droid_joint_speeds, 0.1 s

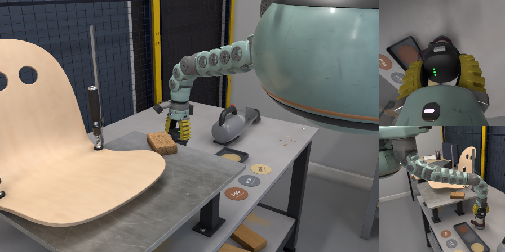R joints 2 22 -15 2 -7 -26 87, 652 188 134, -5 8 -100, 86 51 0, 56. Torso joints 688. Camera -492 372 631, 91 -18 -37, -19 -98 1

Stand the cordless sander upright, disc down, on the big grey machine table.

[0.04, -0.01, -0.03, 0.00, -0.03, 0.00, 0.01, 0.47, -0.001]
